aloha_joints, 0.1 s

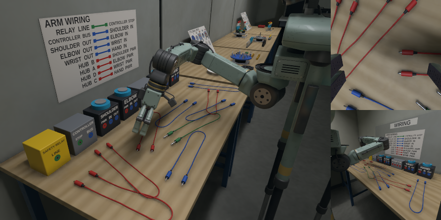R joints 15 108 -77 111 95 -78 77, 596 383 121, 22 33 -92, 41 -89 -21, 120. Torso joints 618. Base. Camera 203 954 547, 41 -79 -46, -89 -46 0
[0.265, 1.881, -1.349, 1.938, 1.660, -1.360, 1.343, 1.00, 0.618, 0.000, 0.000, 0.000]

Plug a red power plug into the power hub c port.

[0.246, 1.871, -1.327, 1.858, 1.749, -1.530, 1.436, 1.00, 0.618, 0.000, 0.000, 0.000]
